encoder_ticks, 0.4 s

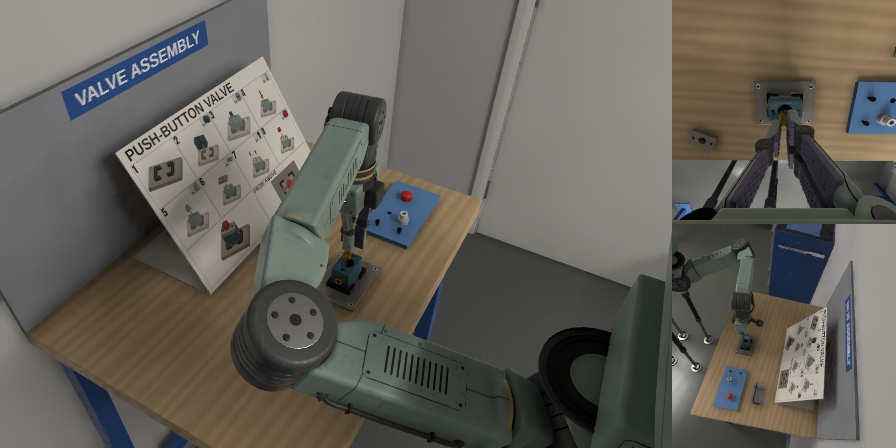R joints -29 110 76 106 67 97 -80, 622 -216 976, 0 0 -100, -2 -100 0, 6. Torso joints 617. Base. Camera 340 411 1628, 33 -67 -67, -88 -47 3
1722,3298,2916,3259,2810,3148,1134,6,617,0,0,2048

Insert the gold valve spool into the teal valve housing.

1725,3292,2926,3265,2819,3139,1129,0,617,0,0,2048
